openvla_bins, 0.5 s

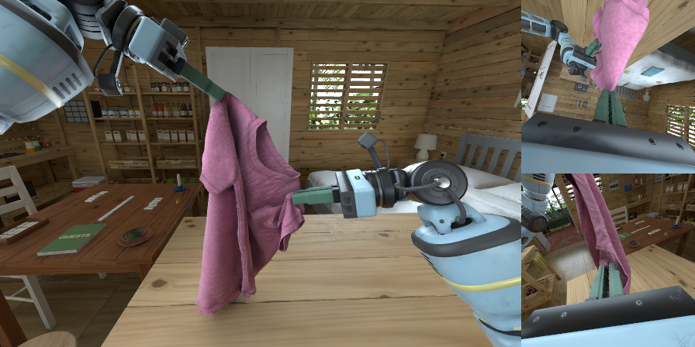R 76 46 384, -93 15 33, 27 -29 92, 6. L -77 -142 345, 80 47 36, -24 -30 92, 2. Base. Head 0 18. Camera 1324, 0 -95 -31

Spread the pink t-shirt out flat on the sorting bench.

112 169 146 128 128 128 17 128 128 128 128 128 128 11 128 128 128 128 128
